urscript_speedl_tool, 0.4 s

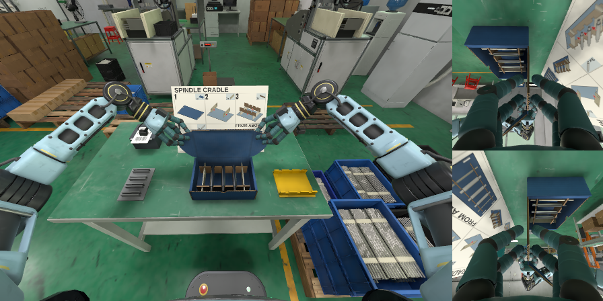R 129 366 410, -70 71 -1, 2 0 -100, 11, tips 19 -14 131, 19 14 131, -19 14 131, -19 -14 131. L -152 366 404, 71 71 1, -1 0 100, 11, tips 19 14 131, 19 -13 131, -19 -14 131, -19 14 131. Base. Head 0 47. Camera 552, 0 73 68, 100 0 0

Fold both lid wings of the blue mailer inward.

speedl(in_tool([-0.001, 0.003, 0.000, 0.07, 0.00, 0.08]), a=5) # right
rq_move(245) # right
set_thumb([0.000, 0.011, -0.006]) # right
set_index([0.000, -0.013, -0.005]) # right
set_middle([0.000, -0.017, -0.005]) # right
set_ring([0.000, 0.013, -0.004]) # right
speedl(in_tool([0.001, -0.001, 0.002, -0.09, 0.00, -0.07]), a=5) # left
rq_move(247) # left
set_thumb([0.000, -0.010, -0.003]) # left
set_index([0.000, 0.015, -0.005]) # left
set_middle([0.000, 0.011, -0.003]) # left
set_ring([0.000, -0.015, -0.005]) # left
set_base([0.000, 0.000, 0.000])
set_head([0.00, 0.00])
